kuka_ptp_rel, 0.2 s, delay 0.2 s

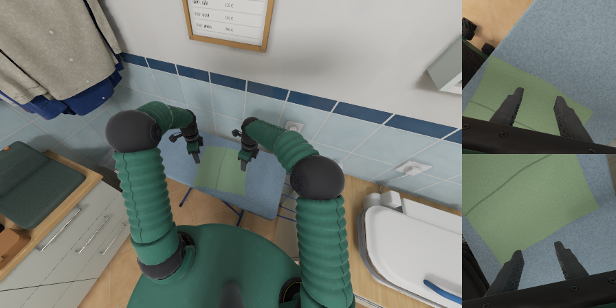R joints -23 44 13 78 -11 60 -40, 506 77 989, -1 -1 -100, 98 -21 -1, 53. L joints 24 31 8 102 -5 48 -79, 479 334 978, -1 0 -100, 91 41 -1, 53. Torso joints 681. Camera 103 25 1657, 54 18 -82, 31 -95 0

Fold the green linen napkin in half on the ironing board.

R: PTP_REL {A1 -0.01, A2 2.06, A3 0.53, A4 -0.18, A5 -1.78, A6 -1.79, A7 -4.09}
L: PTP_REL {A1 0.61, A2 2.16, A3 0.82, A4 -0.12, A5 -1.26, A6 -1.68, A7 -3.39}
